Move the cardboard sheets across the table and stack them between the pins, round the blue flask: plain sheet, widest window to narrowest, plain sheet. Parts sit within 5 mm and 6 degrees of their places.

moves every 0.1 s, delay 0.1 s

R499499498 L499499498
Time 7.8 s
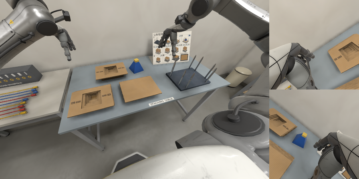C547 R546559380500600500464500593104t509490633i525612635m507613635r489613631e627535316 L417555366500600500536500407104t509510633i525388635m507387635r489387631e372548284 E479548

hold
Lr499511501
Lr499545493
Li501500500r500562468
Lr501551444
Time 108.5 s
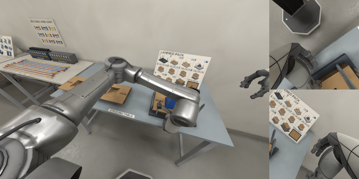C541 R637573329501600508533492594056t513515634i526587635m507587635r489543571e650529214 L545620322525557579517418554038t514477634i525422635m507422635r489456571e477553343 E514541

L449493515
L449493515
L448493515
L448493516e442488502
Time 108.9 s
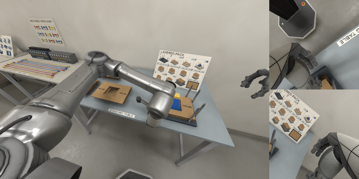C541 R637573329501600508533492594056t513515634i526587635m507587635r489543571e651529214 L523617328525557578517418554038t514477634i525422635m507422635r489456571e455548348 E514541

L448494516
L448495515
L448496515
L449495515
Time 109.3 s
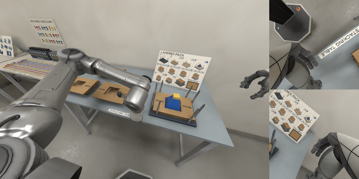C541 R637574329501600508533492594056t513515634i526587635m507587635r489543571e651529214 L502615335525557578517418554038t514477634i525422635m507422635r489456571e430545347 E514541

L449496515e438489478
L448496515e438486472
L448496515e439487467
L448496514e441488462
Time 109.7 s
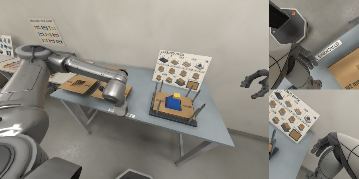C541 R637573329501600508533492594056t513515634i526587635m507587635r489543571e651529214 L481613342525557579517418554038t514477634i525422635m507422635r489456571e403539338 E514541

L448498514e445489458
L449498515e452489456
L449497515
L453497513
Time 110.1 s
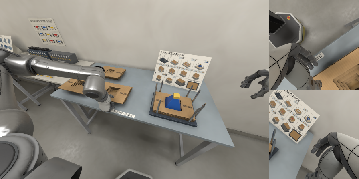C541 R637573329501600508533492594056t513515634i526587635m507587635r489543571e651529214 L459612348524557579517418554038t514477634i525422635m507422635r489456571e379535320 E514541

L459498511
L472498508
L486498504
L497499500
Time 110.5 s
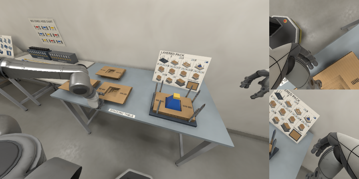C541 R637573329501600508533492594056t513515634i526587635m507587635r489543571e652529214 L445612353524557579517418554038t514477634i525422635m507422635r489456571e367531304 E514541

hold
hold
hold
hold
L500500498
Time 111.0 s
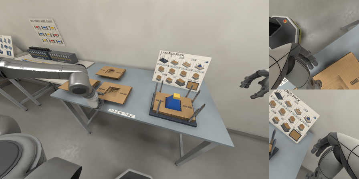C541 R637573329501600508533492594056t513515634i526587635m507587635r489543571e651529214 L444612353524557579517418554038t514477634i525422635m507422635r489456571e366531303 E514541

hold
L500500499
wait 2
L502511504t500499500i500502500m500501500
L505521510t501496500i500505500m500504500
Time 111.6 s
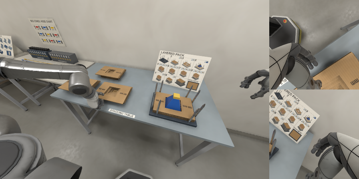C541 R637573329501600508533492594056t513515634i526587635m507587635r489543571e651529214 L445612353524557579517418554038t514477634i525422635m507422635r489456571e366531304 E514541

L506524513i500505500m500504500
L506520511499500500500t501496500i500505500m500504500
L504514508t500497500i500505500m500505500
L502508506t500497500i500505500e505504508
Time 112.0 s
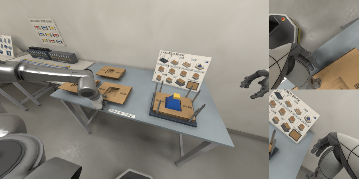C541 R637573329501600508533492594056t513515634i526587635m507587635r489543571e651529214 L447622358524558578517418555028t515472634i525429635m507427635r489456571e370536310 E514541

L501503503t500497500i500505500m500505500e503499505
Lt501497500i500505500m500505500
Lt501496500i500505500m500505500
Li500505500m500505500
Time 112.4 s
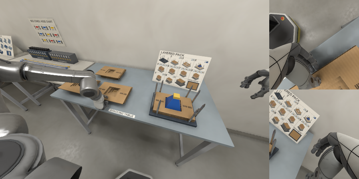C541 R637573329501600508533492594056t513515634i526587635m507587635r489543571e651529214 L448624360524558578517418555018t515469634i525435636m507434635r489456571e371537313 E514541

Lt501497500i500506500m500505500
Lt501497500i500506500m500505500
Lt501496500i500506499m500505500
Lt500501500i500501499m500505500
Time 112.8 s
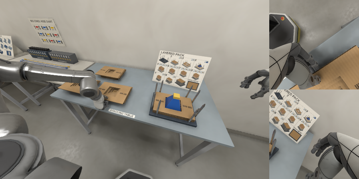C541 R637573329501600508533492594056t513515634i526587635m507587635r489543571e651529214 L448624360524558578517418555009t516466634i526441636m507440635r489456571e371537313 E514541

Lt500496499i499503499m500501499
Lt501487496i498507498m499504497r500500498
Lt502478493i498511496m499507495r500500497
Lt502477492i497512495m499510495r500500497
L499499498501500499500t502478492i497512495r500500497
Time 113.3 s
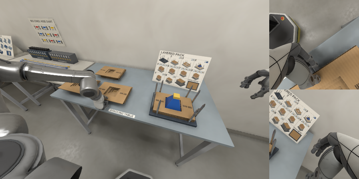C541 R637573329501600508533492594056t513515634i526587635m507587635r489543571e651529214 L448624360524558578517418555005t516464634i526443636m507442635r489456570e371537313 E514541

L498496494505500498500t502479492r500500497
L497491491509500497500t502479492r500500497
L498477494512500497500t502479492i497512495r500500497
L500464500513500496500t502479493r500499497
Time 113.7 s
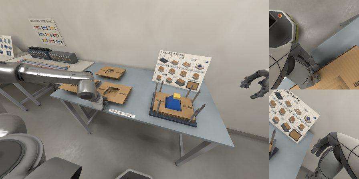C541 R637573329501600508533492594056t513515634i526587635m507587635r489543571e651529214 L447622358526551582515414549004t516463634i525444635m507443634r489456566e369536310 E514541

L501456504513500496500t502478492r500499497
L502454505513500496500t502478492i498510496r500499497
L508453505512500496500t502477492m500506498r500499498
L517455505511500497500t501477492r500499499
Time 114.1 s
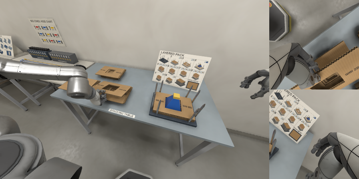C541 R637573329501600508533492594056t513515634i526587635m507587635r489543571e651529214 L448604360528533590510406532002t516463634i525446635m506445633r489455562e365530302 E514541

L533468500510500497500t501477492r500499499e519495526
L547482496508499497500t501477491
L554489493507499498500t501477491i497509497
L555490492507500498500t501477491
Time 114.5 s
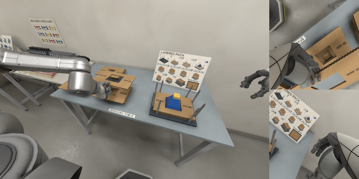C541 R637573330501600508533492594056t513515634i526587635m507587635r489543571e652529215 L461589361529519594505402519002t516463634i526446635m507445634r489454560e372528311 E514541

L554491490506500498500t501477491e560508554
L553492489506500498500t501477491i498509496e566508549
L553494487505500498500t501477491e571508542
L554496486504500498500t501477491e573508535
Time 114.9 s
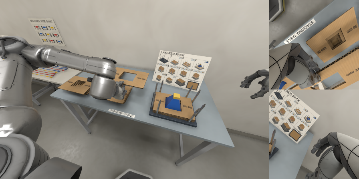C541 R637573329501600508533492594056t513515634i526587635m507587635r489543571e651529214 L484586357529511595502401510002t516463634i525446635m507445634r489454560e397532333 E514541

L553498484t501477491e575508527
L552499483t501477491e573508520
L551500481501500499500t501477491e571509514
L551500480t501477491e569510508
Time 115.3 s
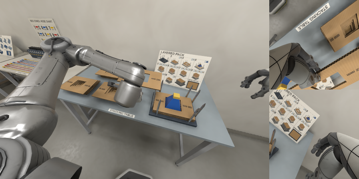C541 R637573329501600508533492594056t513515634i526587635m507587635r489543571e651529214 L507584351529507596501400507002t516463634i526446635m507444634r489454560e428534346 E514541

L551501480t501477491e567499501
L551501481t501477491e567488493
L551501481t501477491e563482488
L551501480t501477491e561487484
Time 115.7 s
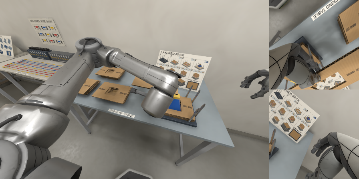C541 R637573329501600508533492594056t513515634i526587635m507587635r489543571e651529214 L529585343528506596500400506002t516463634i526446635m507444634r489454560e457534346 E514541

L550501480501501499500t501477491e556495483
L548500481t501477491
L543500484t501477491m499506498
L535500487t501476491e534499483
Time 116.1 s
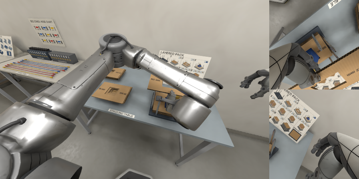C541 R637574329501600508533492594056t513515634i526587635m507587635r489543571e650529214 L551586335528505596500400505002t516463634i526446635m507444634r489454560e481531340 E514541

L520500492t501477491e520495488
Lt501477491m499506497
Lt501477491
Lt501477491i497508497
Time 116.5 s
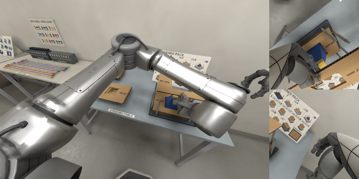C541 R636573329501600508533492594056t513515634i526587635m507587635r489543571e650529215 L561586331529505596500400505002t516463634i526446635m507444635r489454560e491529335 E514541

Lt501476490
Lt501477490
Lt500477491i498510496
L498498500t500478491
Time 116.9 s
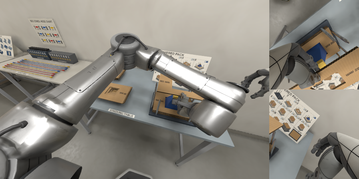C541 R637573329501600508533492594056t513515634i526587635m507587635r489543571e650529214 L561586331529505596500400505002t516462634i525445636m507444634r489454560e491529335 E514541

Lt500478491
Lt500477491
Lt500477491
Lt500477491
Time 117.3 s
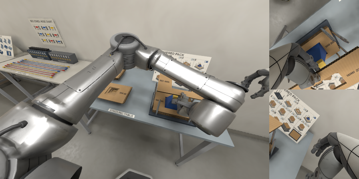C541 R637573329501600508533492594056t513515634i526587635m507587635r489543571e650529214 L561586332529505596500400505002t516462634i526445636m507444634r489454560e490529335 E514541

L499501498498499500500t500477491
L498505498493499501500t500477491
L498510498491500502500t500477491
L498516498492501501500t500477491
L498521498t500477491
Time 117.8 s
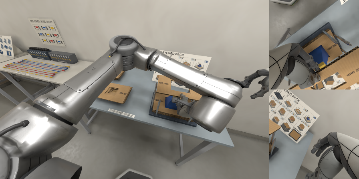C541 R637573329501600508533492594056t513515634i526587635m507587635r489543571e650529214 L561589331528513595501401513002t516462634i526445636m507444634r489454560e489532336 E514541

L499524499498500500500t500477491
L499528499t499477491
L499533499499500500500t499477491
L499537499498500501500t499477491
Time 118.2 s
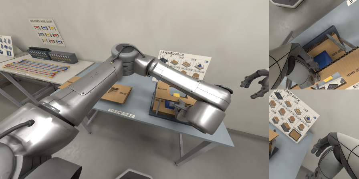C541 R637573329501600508533492594056t513515634i526587635m507587635r489543571e650529214 L561599331528518594502402518002t516462634i526445636m507444634r489454560e489539337 E514541

L498540499497500501500t499477491
L498536500t499477491
L499528499498501500500t499477491
L499517499t499477491
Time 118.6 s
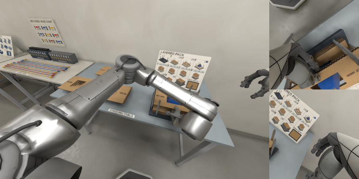C541 R637573329501600508533492594056t513515634i526587635m507587635r489543571e650529214 L561616331528521594503402521002t516462634i526445636m507444634r489454560e490550337 E514541

L498506499t499477491
Lt499477491
Lt499477491
Lt499477491i497509496
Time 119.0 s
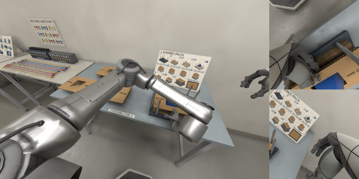C541 R637573329501600508533492594056t513515634i526587635m507587635r489543571e650529214 L561621331528522593503402522002t516462634i526445636m507444634r489454560e490553337 E514541

L499499500497500501500t499488496i499505498m499503499e499496501
L499497500493500503500t500499500i501500500m500501500e495497503
L499496500489500504500t500501500m500499500
L499496500488500504500i500499500
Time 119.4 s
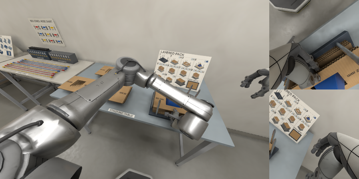C541 R637573329501600508533492594056t513515634i526587635m507587635r489543571e650529214 L561620331528527592505404526003t516464634i526444636m507444635r489454560e489552338 E514541

L499497501488501505500t500500499m500499500
L499497501488501505500i499499500m500499500
L499499500488500504500t499504500i500495500m500494500r500500501
L498501499488500504500t499508500i500484500m500489500r500502505
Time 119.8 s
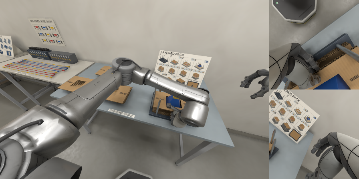C541 R637573329501600508533492594056t513515634i526587635m507587635r489543571e650529214 L561620331526545585512411543007t516465634i526443636m507442635r489454560e485553340 E514541

L497501496490500504500t498510500i500481500m500487500r500501506
L496499491t498510500i499487499m500488500r500501506
L494498483i500492499m500491500r500501506
L490497475i500497500
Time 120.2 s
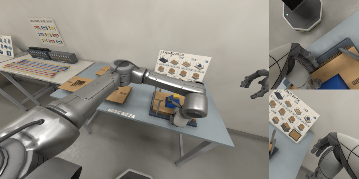C541 R637573329501600508533492594056t513515634i526587635m507587635r489543571e650529214 L560621329523558578517418555033t514475634i526425636m507427635r489455566e483555340 E514541

L478495477t500500501r500501503
L461492488t500498500
L449491501500500500500i500501500
L444492510
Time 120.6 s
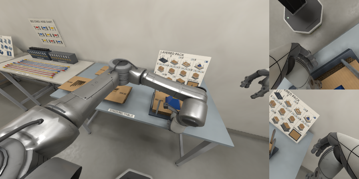C541 R637573329501600508533492594056t513515634i526587635m507587635r489543571e650529215 L551619321524557579516418554039t514478634i526422636m507422635r489457571e479554342 E514541

L444493515
L445494516e445490511
L445494516e443490507
L445494517e440489503
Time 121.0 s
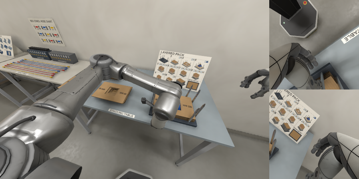C541 R637573329501600508533492594056t513515634i526587635m507587635r489543571e651529214 L528617326524557578516418555038t514476634i526422635m507422635r489457571e458551348 E514541

L444495517
L444495517
L444496517
L445497516
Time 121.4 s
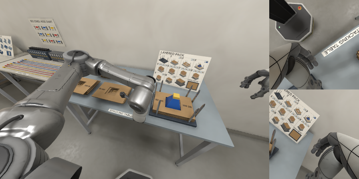C541 R637574329501600508533492594056t513515634i526587635m507587635r489543571e651529214 L506615334524557578516418555038t514476634i526423635m507422635r489457571e430547348 E514541

L445497516e432488477
L445498516e434487470
L444498515e436485464
L445498515
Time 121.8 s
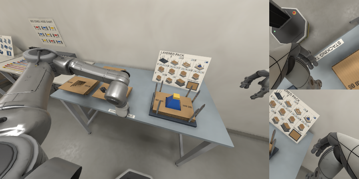C541 R637573329501600508533492594056t513515634i526587635m507587635r489543571e651529214 L483614341524557579516418555038t514476634i526423635m507422635r489457571e401542338 E514541

L445497516
L444500515
L445499515
L445498516
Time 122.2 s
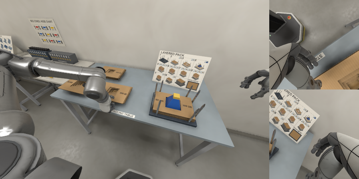C541 R637574329501600508533492594056t513515634i526587635m507587635r489543571e651529214 L460613348524557579517418555038t514476634i526423635m507422635r489457571e376536318 E514541

L446498516
L445498515
L445499515
L446499515
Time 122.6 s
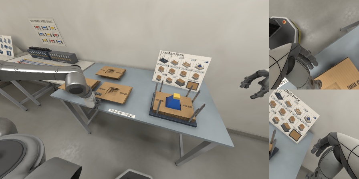C541 R637573329501600508533492594056t513515634i526587635m507587635r489543571e651529214 L436613355524557578517418555038t514476634i526423635m507422635r489457571e362531297 E514541

L446498515
L446498515
L445498515
L445498515
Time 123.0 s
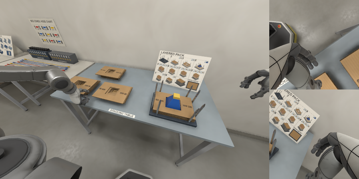C541 R637573330501600508533492594056t513515634i526587635m507587635r489543571e651529214 L413613362524557578516418555038t514476634i526423635m507422635r489457571e357526281 E514541

L445498515
L446498515
L446499515
L445498515
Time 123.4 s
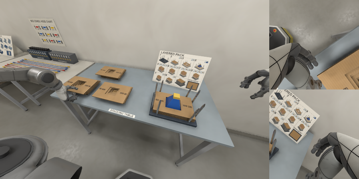C541 R637573330501600508533492594056t513515634i526587635m507587635r489543571e652529215 L390612369524557578516418555038t514476634i526423635m507422635r489457571e356523274 E514541

L449498514
L457498512
L470499508
L486499503
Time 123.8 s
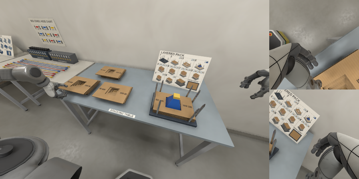C541 R637573330501600508533492594056t513515634i526587635m507587635r489543571e652529214 L369612376524557578516418555038t514476634i526423635m507422635r489457571e356524274 E514541

hold
hold
hold
hold
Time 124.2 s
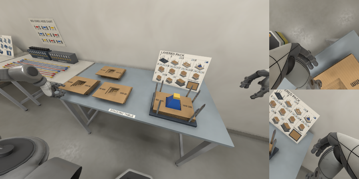C541 R637573330501600508533492594056t513515634i526587635m507587635r489543571e652529214 L365612377524557579517418555038t514476634i526423635m507422635r489457571e356524275 E514541

hold
L502499498
hold
hold
hold
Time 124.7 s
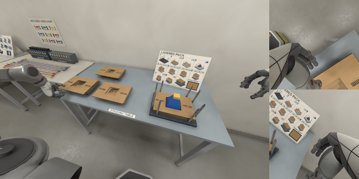C541 R637573330501600508533492594056t513515634i526587635m507587635r489543571e652529214 L366612376523557579517418555038t514476634i526423635m507422635r489457571e356524274 E514541

L504511506t500498500i500504500m500503500
L507522513t501496500i500505500m500504500
L508525515499501500500i500505500m500504500
L507521513t501496500i500505500m500504500
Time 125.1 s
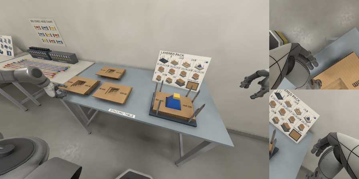C541 R637573330501600508533492594056t513515634i526587635m507587635r489543571e652529215 L367616379524557579517418555033t514475634i526426635m507425635r489457571e356527279 E514541

L505514510i500505500m500504500
L503508506t500497500i500505500m500504500
L502502503t500497500i500505500m500504500
L501500500t501496500i500505500m500504500
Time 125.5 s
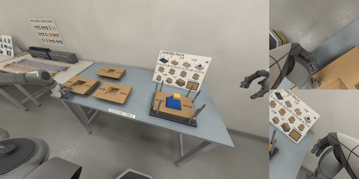C541 R637573329501600508533492594056t513515634i526587635m507587635r489543571e652529214 L369624384524558578517418555023t515471634i526432636m507430635r489457571e357532285 E514541

Li500506500m500504500
Lt501496500i500506499m500504500
Li500506499m500504500
Lt500501500i500505500m500504500
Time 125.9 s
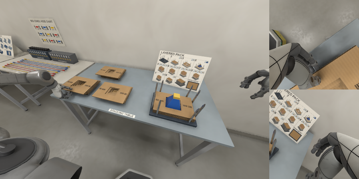C541 R637573329501600508533492594056t513515634i526587635m507587635r489543571e652529214 L369624384524558578517418555013t516467634i526439635m507435635r489457571e357532285 E514541

Li500499500m500505500
Lm500505500
Lm500505500
Lt500498500i499501500m499500500
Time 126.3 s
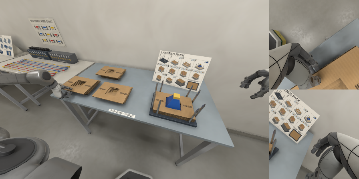C541 R637573329501600508533492594056t513515634i526587635m507587635r489543571e652529214 L369624384524558578517418555011t516468634i526441635m507441635r489457571e357532285 E514541

Lt501490498i499505499m499503498r500500499
Lt502482495i498509497m499507496r500500497
L500498498501500500500t502478493i498510496m500510495
L499496494505500498500t502480493m500510495r500500497
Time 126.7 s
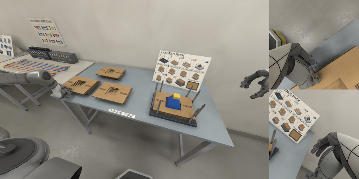C541 R637573329501600508533492594056t513515634i526587635m507587635r489543571e652529214 L369624384524558578517418555006t516464634i525442635m506442635r489457569e357532285 E514541

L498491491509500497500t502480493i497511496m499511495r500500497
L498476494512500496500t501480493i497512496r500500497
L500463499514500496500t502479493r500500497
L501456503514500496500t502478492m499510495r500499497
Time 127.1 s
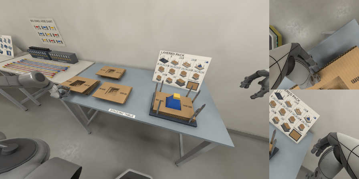C541 R637573329501600508533492594056t513515634i526587635m507587635r489543571e652529214 L369617383526545585513411543003t516464634i524445635m506445634r489457565e356528279 E514541

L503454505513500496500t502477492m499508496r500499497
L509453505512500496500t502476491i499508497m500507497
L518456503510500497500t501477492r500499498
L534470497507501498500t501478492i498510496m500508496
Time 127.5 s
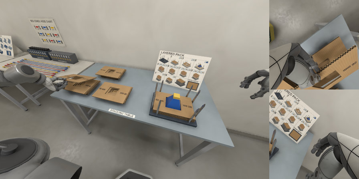C541 R637573330501600508533492594056t513515634i526587635m507587635r489543571e652529214 L372597386528528592508404527002t516463634i525445635m507445634r489456562e356521270 E514541

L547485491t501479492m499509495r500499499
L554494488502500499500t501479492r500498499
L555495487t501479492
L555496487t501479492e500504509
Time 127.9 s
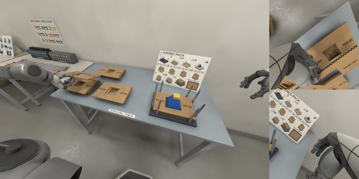C541 R637573330501600508533492594056t513515634i526587635m507587635r489543571e652529215 L391591382528522593507403521002t516463634i526445635m507445635r489453560e357517268 E514541

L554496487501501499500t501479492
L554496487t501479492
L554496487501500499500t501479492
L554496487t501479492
